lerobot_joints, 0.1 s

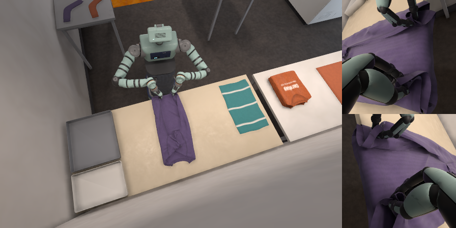R joints 80 57 -59 122 89 -85 65, 481 -71 38, -9 -8 -99, 73 67 -12, 1, tips 13 35 103, 16 48 105, 4 48 104. L joints 66 48 -42 125 91 -105 69, 470 77 38, -9 8 -99, -75 65 12, 0, tips 13 -35 103, 18 -49 105, 4 -48 104. Torso joints 137. Base. Camera 1168 -118 1430, -33 8 -94, 18 98 3
{"right_j1.pos": 80.1, "right_j2.pos": 56.6, "right_j3.pos": -59.2, "right_j4.pos": 122.2, "right_j5.pos": 89.2, "right_j6.pos": -85.5, "right_j7.pos": 65.1, "right_grip.pos": 1, "right_thumb_x.pos": 13.4, "right_thumb_y.pos": 34.9, "right_thumb_z.pos": 102.8, "right_index_x.pos": 16.4, "right_index_y.pos": 48.4, "right_index_z.pos": 104.8, "right_middle_x.pos": 3.8, "right_middle_y.pos": 48.1, "right_middle_z.pos": 104.4, "left_j1.pos": 66.0, "left_j2.pos": 48.1, "left_j3.pos": -41.9, "left_j4.pos": 124.8, "left_j5.pos": 90.9, "left_j6.pos": -105.4, "left_j7.pos": 69.1, "left_grip.pos": 0, "left_thumb_x.pos": 13.1, "left_thumb_y.pos": -35.4, "left_thumb_z.pos": 102.9, "left_index_x.pos": 18.4, "left_index_y.pos": -48.7, "left_index_z.pos": 105.0, "left_middle_x.pos": 3.7, "left_middle_y.pos": -48.1, "left_middle_z.pos": 104.3, "t1.pos": 137.0, "forward.pos": 0.0, "left.pos": 0.0, "turn_left.pos": 0.0}

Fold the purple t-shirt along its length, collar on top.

{"right_j1.pos": 80.1, "right_j2.pos": 55.7, "right_j3.pos": -60.0, "right_j4.pos": 121.5, "right_j5.pos": 88.9, "right_j6.pos": -86.0, "right_j7.pos": 65.9, "right_grip.pos": 0, "right_thumb_x.pos": 15.3, "right_thumb_y.pos": 49.0, "right_thumb_z.pos": 96.8, "right_index_x.pos": 16.8, "right_index_y.pos": 37.0, "right_index_z.pos": 100.6, "right_middle_x.pos": 3.3, "right_middle_y.pos": 43.9, "right_middle_z.pos": 102.4, "left_j1.pos": 66.1, "left_j2.pos": 47.4, "left_j3.pos": -43.1, "left_j4.pos": 124.3, "left_j5.pos": 90.3, "left_j6.pos": -105.7, "left_j7.pos": 69.9, "left_grip.pos": 0, "left_thumb_x.pos": 14.9, "left_thumb_y.pos": -50.0, "left_thumb_z.pos": 96.5, "left_index_x.pos": 17.4, "left_index_y.pos": -36.7, "left_index_z.pos": 100.0, "left_middle_x.pos": 3.9, "left_middle_y.pos": -43.7, "left_middle_z.pos": 102.2, "t1.pos": 137.0, "forward.pos": 0.0, "left.pos": 0.0, "turn_left.pos": 0.0}
